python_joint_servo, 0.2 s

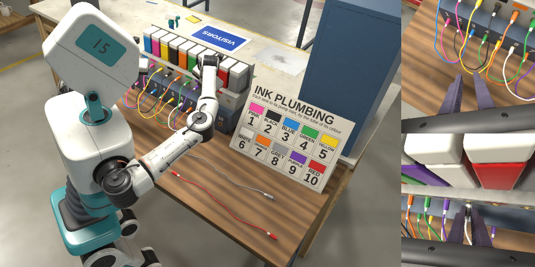R joints 101 -8 -86 48 -80 70 -141, 584 169 159, 23 43 -87, 35 -87 -34, 13. L joints 144 56 -106 133 -66 106 -53, 317 286 209, 21 31 -93, 83 -56 0, 24. Torso joints 329. Base. Camera -88 -870 1071, 39 62 -69, 86 -51 3
right.servo_j([1.767, -0.135, -1.503, 0.842, -1.403, 1.222, -2.465])
right.gripper.move(0.013)
left.servo_j([2.511, 0.986, -1.847, 2.329, -1.156, 1.857, -0.929])
left.gripper.move(0.024)
torso.move(0.329)
base.move(0.000, 0.000, 0.000)

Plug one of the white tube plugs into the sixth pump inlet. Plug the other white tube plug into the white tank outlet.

right.servo_j([1.764, -0.157, -1.501, 0.792, -1.403, 1.221, -2.492])
right.gripper.move(0.000)
left.servo_j([2.509, 0.987, -1.848, 2.327, -1.160, 1.856, -0.932])
